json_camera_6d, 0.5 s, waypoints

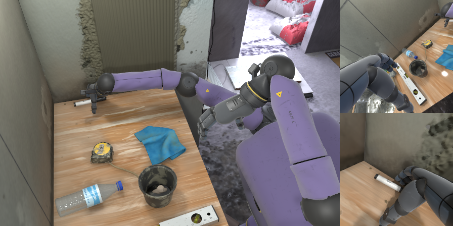R -318 -44 1314, -28 73 62, -30 -68 67, 83, tips 17 -11 104, 26 92 106, 7 92 106. L 130 41 802, 0 71 71, 97 -17 17, 83, tips 17 11 104, 26 -92 107, 7 -92 107. Camera 933, 0 -71 -71
{"right": {"position": [-0.318, -0.044, 1.314], "rotation": [-0.912, 0.004, -0.411, -0.303, -0.682, 0.665], "gripper": 0.083, "thumb": [0.017, -0.011, 0.104], "index": [0.026, 0.092, 0.106], "middle": [0.007, 0.092, 0.106]}, "left": {"position": [0.130, 0.041, 0.802], "rotation": [-0.245, -0.684, 0.688, 0.970, -0.174, 0.172], "gripper": 0.083, "thumb": [0.017, 0.011, 0.104], "index": [0.026, -0.092, 0.107], "middle": [0.007, -0.092, 0.107]}}

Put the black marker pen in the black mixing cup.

{"right": {"position": [-0.319, -0.033, 1.325], "rotation": [-0.911, 0.004, -0.411, -0.303, -0.683, 0.665], "gripper": 0.083, "thumb": [0.017, -0.011, 0.104], "index": [0.026, 0.092, 0.107], "middle": [0.007, 0.091, 0.107]}, "left": {"position": [0.130, 0.041, 0.802], "rotation": [-0.245, -0.684, 0.687, 0.970, -0.173, 0.173], "gripper": 0.083, "thumb": [0.017, 0.011, 0.104], "index": [0.026, -0.092, 0.107], "middle": [0.007, -0.092, 0.107]}}
